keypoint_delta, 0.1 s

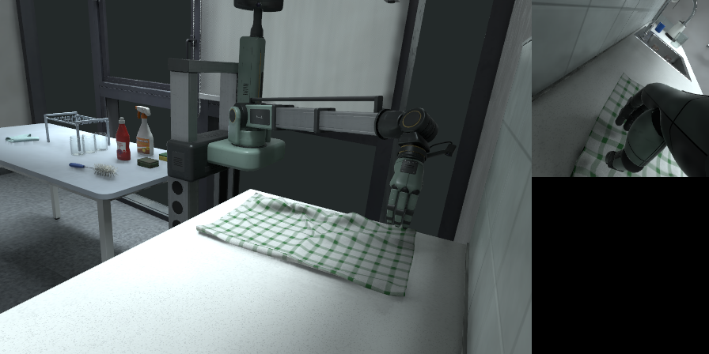R 348 324 764, -1 100 -1, -44 -1 -90, 41, tips 15 19 124, 21 75 125, 4 75 125, -13 75 122. Camera 1292, 2 30 95, 100 -7 0

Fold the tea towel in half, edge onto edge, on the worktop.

R502507499502499504498499496t500497500i500503500m500503500r500503500
